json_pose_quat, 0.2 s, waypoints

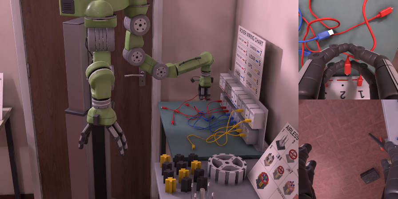R 297 -617 297, 0 0 -100, 100 7 0, 126, tips 18 -74 147, 18 74 147, -18 74 147, -18 -74 147. L 395 501 85, -3 7 -100, -45 89 7, 0, tips 18 4 145, 18 -5 145, -18 -12 146, -18 10 146. Base. Camera 847 -1629 918, -33 87 -37, 93 36 1
{"right": {"position": [0.297, -0.617, 0.297], "rotation": [0.002, -0.682, -0.732, 0.000], "gripper": 0.126, "thumb": [0.018, -0.074, 0.147], "index": [0.018, 0.074, 0.147], "middle": [-0.018, 0.074, 0.147], "ring": [-0.018, -0.074, 0.147]}, "left": {"position": [0.395, 0.501, 0.085], "rotation": [0.008, 0.234, -0.972, -0.036], "gripper": 0.000, "thumb": [0.018, 0.004, 0.145], "index": [0.018, -0.005, 0.145], "middle": [-0.018, -0.012, 0.146], "ring": [-0.018, 0.010, 0.146]}, "base": [0.000, 0.000, 0.000]}

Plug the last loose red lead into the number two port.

{"right": {"rotation": [0.001, -0.682, -0.732, 0.000]}, "left": {"position": [0.420, 0.505, 0.071], "rotation": [-0.001, 0.226, -0.973, -0.051], "thumb": [0.018, -0.021, 0.127], "index": [0.018, 0.031, 0.117], "middle": [-0.018, 0.029, 0.118], "ring": [-0.018, -0.030, 0.117]}}
